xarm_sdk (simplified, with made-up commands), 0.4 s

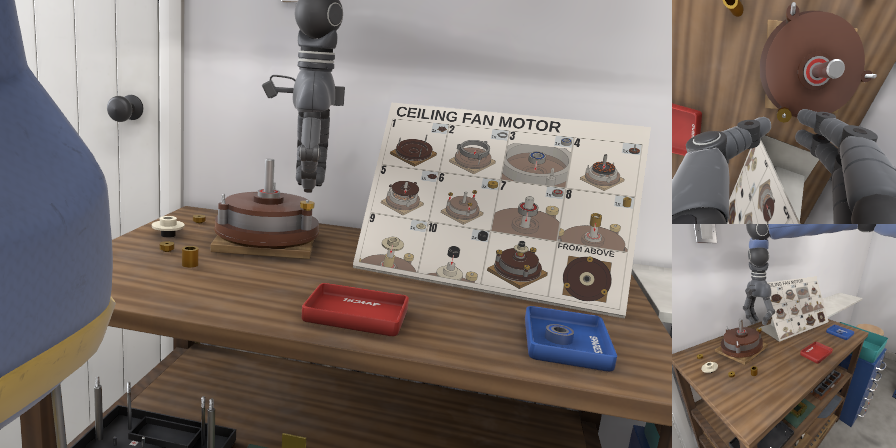R 833 -89 139, 0 0 -100, 96 28 0, 33, tips 0 -29 176, 15 27 178, -15 27 179. Base. Camera -189 -428 350, 93 26 -26, 29 -96 7
arm.set_servo_cartesian([833.1, -89.0, 138.5, 179.9, 0.0, 106.2])
arm.set_gripper_position(186)
arm.move_thumb(0.0, -28.6, 176.2)
arm.move_index(15.2, 27.3, 178.5)
arm.move_middle(-15.2, 27.2, 178.5)
base.move(0.0, 0.0, 0.0)

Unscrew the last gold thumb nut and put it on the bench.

arm.set_servo_cartesian([833.2, -88.6, 133.7, 180.0, -0.1, 102.4])
arm.set_gripper_position(185)
arm.move_thumb(0.0, -28.7, 176.1)
arm.move_index(15.2, 27.2, 178.5)
arm.move_middle(-15.2, 27.2, 177.7)
